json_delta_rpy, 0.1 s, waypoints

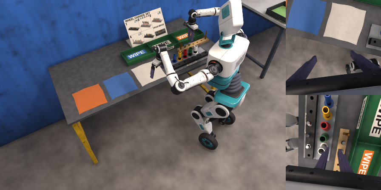R 470 -169 966, 0 0 -100, 93 -37 0, 33. L 414 410 1019, 21 0 -98, 0 -100 0, 128. Base. Camera -424 1416 2264, 47 -46 -76, -76 -64 -8

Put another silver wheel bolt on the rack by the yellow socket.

{"right": {"position": {"x": 13.3, "y": -19.6, "z": 1.2}, "rotation": {"roll": -0.1, "pitch": -0.2, "yaw": 0.3}}, "left": {"position": {"x": 0.0, "y": 0.1, "z": -0.2}, "rotation": {"roll": -0.1, "pitch": 0.5, "yaw": 0.1}}, "base": {"forward": 0.3, "left": 0.0, "turn_left": 0.0}}
